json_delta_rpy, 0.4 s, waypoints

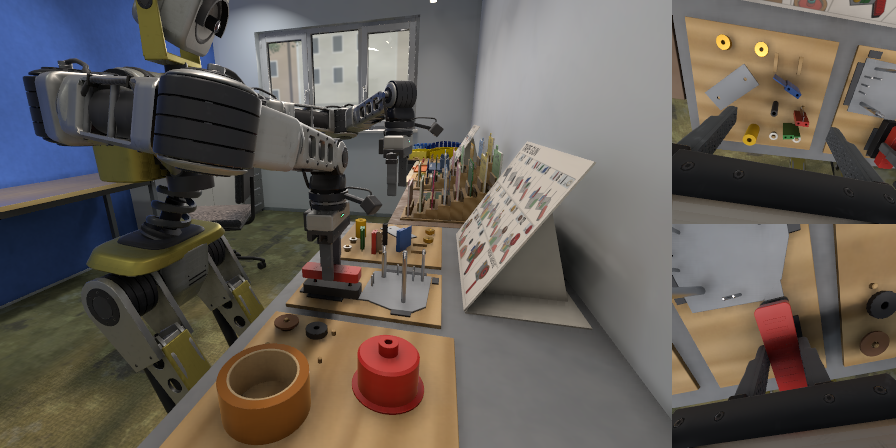R 352 -28 52, 2 0 -100, 1 -100 0, 35. L 435 243 162, 0 0 -100, -7 -100 0, 110. Base. Camera 543 -583 323, -29 91 -30, 95 30 -2

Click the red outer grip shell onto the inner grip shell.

{"right": {"position": {"x": 1.0, "y": 0.4, "z": -3.3}, "rotation": {"roll": 0.2, "pitch": -0.7, "yaw": 0.0}, "grip": 0.23}, "left": {"position": {"x": -0.3, "y": 0.1, "z": -0.3}}, "base": {"forward": 0.1, "left": 0.0, "turn_left": 0.0}}
